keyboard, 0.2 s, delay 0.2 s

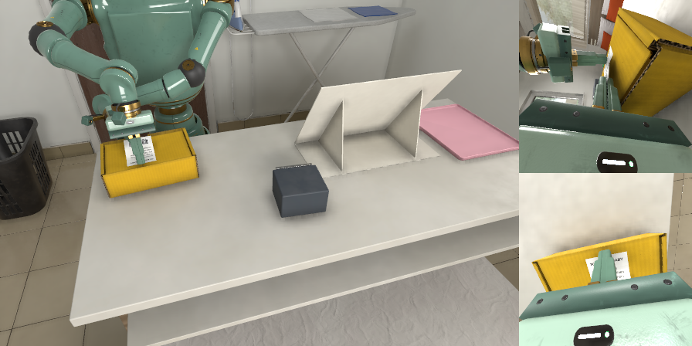R -321 525 729, 10 97 -24, -93 0 -36, 0. L -373 525 824, 58 12 -81, -5 99 11, 0. Base. Camera 1400, 0 62 79, 100 1 0

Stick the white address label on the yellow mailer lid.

L> r1 z8
